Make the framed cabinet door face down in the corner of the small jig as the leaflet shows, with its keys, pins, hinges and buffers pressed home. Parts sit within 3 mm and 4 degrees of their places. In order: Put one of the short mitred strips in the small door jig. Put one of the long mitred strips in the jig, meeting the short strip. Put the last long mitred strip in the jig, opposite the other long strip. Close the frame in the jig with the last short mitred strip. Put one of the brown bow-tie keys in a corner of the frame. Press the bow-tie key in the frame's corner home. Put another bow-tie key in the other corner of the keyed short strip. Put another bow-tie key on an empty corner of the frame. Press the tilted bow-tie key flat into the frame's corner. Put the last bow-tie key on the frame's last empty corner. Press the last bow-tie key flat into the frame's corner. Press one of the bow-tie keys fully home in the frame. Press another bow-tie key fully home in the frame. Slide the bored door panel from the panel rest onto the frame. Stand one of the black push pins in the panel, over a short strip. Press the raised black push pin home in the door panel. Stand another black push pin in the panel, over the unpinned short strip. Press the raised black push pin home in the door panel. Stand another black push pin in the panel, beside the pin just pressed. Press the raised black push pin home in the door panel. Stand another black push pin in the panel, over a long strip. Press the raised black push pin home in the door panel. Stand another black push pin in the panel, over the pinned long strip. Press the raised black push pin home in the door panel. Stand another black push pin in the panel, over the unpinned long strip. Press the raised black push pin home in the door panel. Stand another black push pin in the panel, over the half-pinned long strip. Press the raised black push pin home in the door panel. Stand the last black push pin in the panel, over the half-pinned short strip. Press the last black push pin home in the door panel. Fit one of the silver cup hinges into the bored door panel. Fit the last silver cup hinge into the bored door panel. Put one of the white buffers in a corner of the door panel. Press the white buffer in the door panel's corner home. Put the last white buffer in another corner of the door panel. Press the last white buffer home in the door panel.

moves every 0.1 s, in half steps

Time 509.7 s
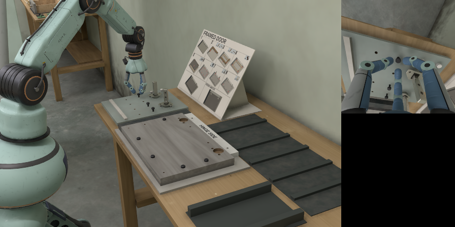C523 R453661688500600499599500515025t500480647i518510646m482510647e419548626

hold
R500508500
R500514500
R500518500
R500516502
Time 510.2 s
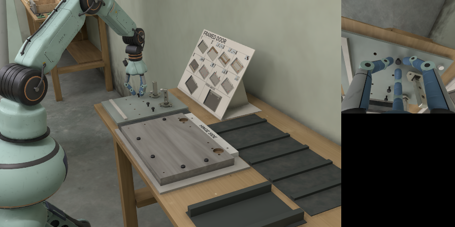C523 R453664688500600499599500515025t500480647i518510646m482510647e420550627

R500510502
hold
hold
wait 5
Rt500505500i496498500m504498500
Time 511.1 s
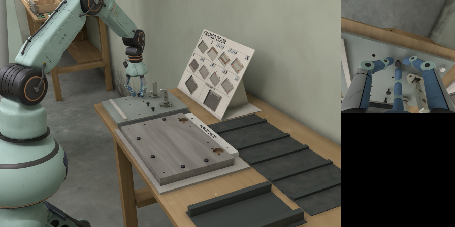C523 R453665689500600499599500515025t500480647i518510646m482510647e420550628

R498500500
Rt500505500i496497500m505497500
Rt500505500i496497500m505497500
Rt500505500i496497500m505497500
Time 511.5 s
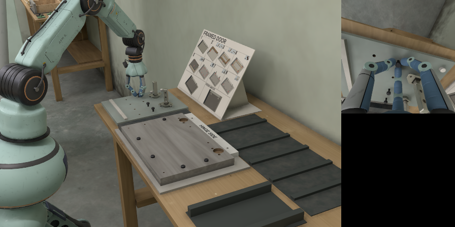C523 R453665689500600499599500515014t500486647i513508647m487508647e420550628

Rt500505500i496498500m505497500
Rt500502499i497499499m503498499
Rt500504497i493496496m507496496
Rt500507495i489494493m511494493
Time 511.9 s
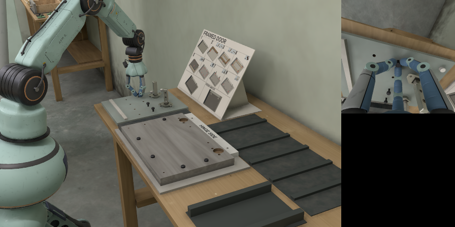C523 R453665689500600499599500515010t500488647i512506647m489506647e420550628

R498500500i490494494
Ri491495495m510495494
Rt500507497
Rm509495495
hold
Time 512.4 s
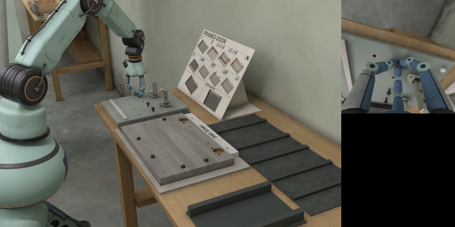C523 R453665689500600499599500515009t500488646i511506646m489506646e420550628

hold
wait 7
R500492500
R500486500
R500484500
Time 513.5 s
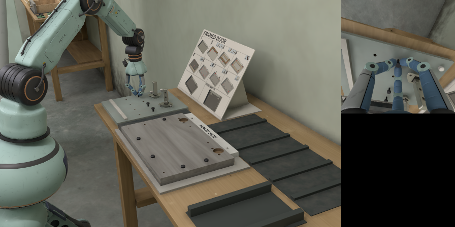C523 R453663689500600499599500515009t500488646i511506646m489506646e420550627

R500484500
hold
hold
hold
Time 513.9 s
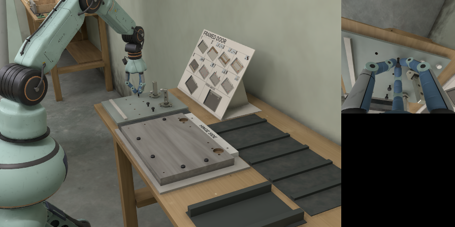C523 R453661689500600499599500515009t500488646i511506646m489506646e419549627

hold
R499482502
R498466500
R490462492500498500500
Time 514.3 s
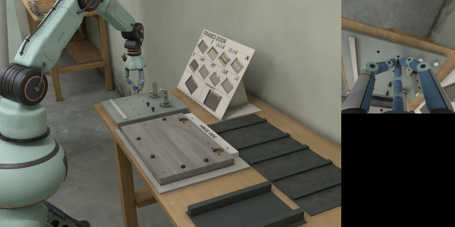C523 R453656689500600499599500515009t500488646i511506646m489506646e418547626

R479466481500496500500
R468472463500494500500
R464480445500492500500
R481490441500488500500
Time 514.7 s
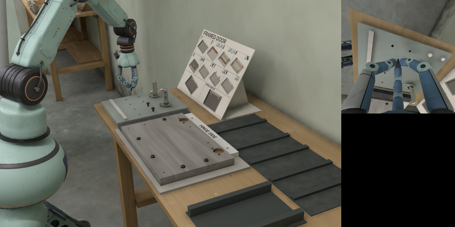C523 R446651680501600500598499520009t500488646i511506646m489506646e414538619

R504496443498486500500
R518498442499486502500
R522498439499486502500
R521498437500486500500
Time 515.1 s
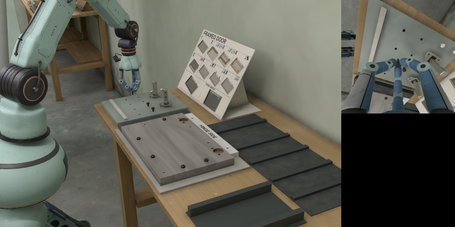C523 R449651668500600500595500530009t500488646i511506646m489506646e415532611

R521500435500486498500
R522500433498486500500
R527500433498486500500
R528500433500486500500
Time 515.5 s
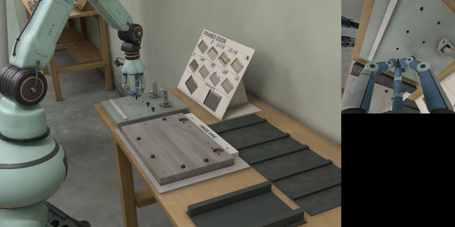C523 R455651652500600500591500541009t500488646i511506646m489506646e416529604

R528498431500486500500
R528500431498486500500
R527502433498488499500
R528502437498490499500
